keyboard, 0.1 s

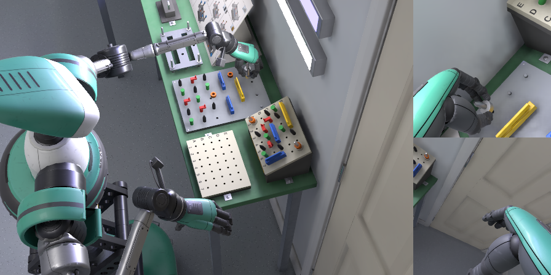R -69 1312 603, 0 100 0, 99 0 14, 96, tips 15 -12 123, 21 106 124, 4 106 125, -13 107 122, -28 104 102. L 75 1583 1290, 4 100 1, -100 4 2, 17, tips 15 -30 124, 24 -61 126, 6 -62 125, -9 -40 59, -21 -40 54. Base. Camera 1652, -4 84 55, 100 4 0

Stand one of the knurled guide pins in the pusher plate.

L> a13 s18 q4 l1 x15
